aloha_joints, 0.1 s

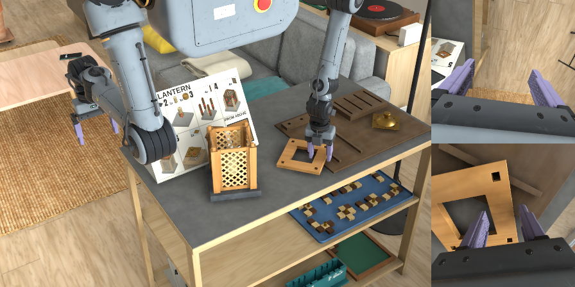R joints 30 52 -123 76 -5 -23 -15, 118 -435 857, 0 -9 -100, -81 -59 6, 54. L joints -27 -2 6 127 4 -100 -10, 275 280 1131, 0 0 -100, 0 100 0, 94. Torso joints 783. Base. Camera -991 533 1966, 72 -36 -59, -48 -87 -5
[-0.464, -0.036, 0.100, 2.209, 0.068, -1.745, -0.173, 1.00, 0.515, 0.907, -2.142, 1.322, -0.083, -0.403, -0.264, 0.57, 0.783, 0.000, 0.000, 0.000]

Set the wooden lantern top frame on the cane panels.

[-0.464, -0.037, 0.100, 2.209, 0.068, -1.744, -0.173, 1.00, 0.498, 0.881, -2.137, 1.275, -0.079, -0.385, -0.258, 0.57, 0.783, 0.000, 0.000, 0.000]
